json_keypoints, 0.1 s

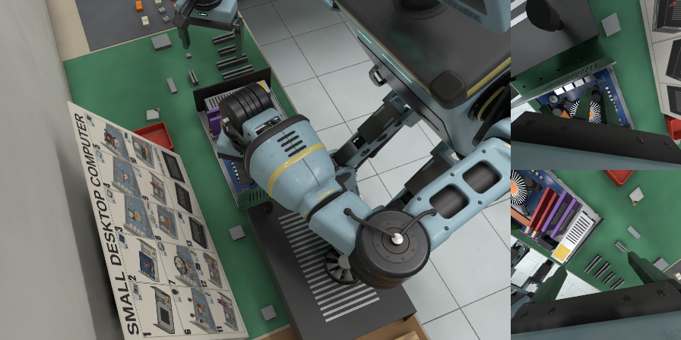R 401 -278 957, 0 0 -100, 70 -71 0, 110. L 462 -11 859, 0 0 -100, 70 -71 0, 17. Base. Camera 668 400 1641, -24 -45 -86, -87 50 -2
{"right": {"points": [400.6, -278.5, 1076.7, 354.9, -231.9, 956.9, 446.3, -324.4, 956.6]}, "left": {"points": [462.0, -11.4, 979.1, 474.6, -24.4, 859.1, 448.7, 1.6, 859.2]}, "base": [0.0, 0.0, 0.000]}

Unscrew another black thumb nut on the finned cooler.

{"right": {"points": [400.6, -278.5, 1076.6, 355.0, -231.9, 956.7, 446.4, -324.3, 956.4]}, "left": {"points": [461.9, -11.2, 978.1, 477.4, -15.8, 858.1, 445.8, -7.0, 858.2]}}
